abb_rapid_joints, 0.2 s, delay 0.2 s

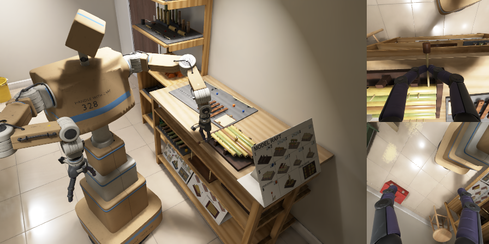R joints 102 41 -103 123 -83 5 61, 316 -276 143, -4 -4 -100, -35 94 -3, 126, tips 0 -74 146, 0 74 147. L joints 97 36 -125 74 -63 8 114, 454 398 60, 2 9 -100, -96 26 0, 0, tips 0 7 145, 0 -7 145. Torso joints 529. Base. Camera 1100 -493 1010, -54 59 -60, 73 68 1
T_ROB_R: MoveAbsJ [101.7,41.1,-103.3,123.2,-83.2,5.0,60.7], vmax, fine, tool0;
T_ROB_R: g_MoveTo 126.1;
T_ROB_R: Set_thumb [0.0,-74.4,146.1];
T_ROB_R: Set_index [0.0,73.7,146.7];
T_ROB_L: MoveAbsJ [96.9,36.4,-124.9,74.1,-63.1,7.9,113.9], vmax, fine, tool0;
T_ROB_L: g_MoveTo 0.0;
T_ROB_L: Set_thumb [0.0,7.2,144.6];
T_ROB_L: Set_index [0.0,-7.2,145.4];
Set_torso [528.9];
Set_base [0.0,0.0,0.0];

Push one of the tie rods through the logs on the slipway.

T_ROB_R: Set_index [0.0,73.6,146.8];
T_ROB_L: MoveAbsJ [96.5,37.0,-126.1,68.5,-62.3,10.4,108.5], vmax, fine, tool0;
T_ROB_L: Set_thumb [0.0,-18.1,129.5];
T_ROB_L: Set_index [0.0,33.0,114.0];
Set_base [0.1,-0.3,0.0];
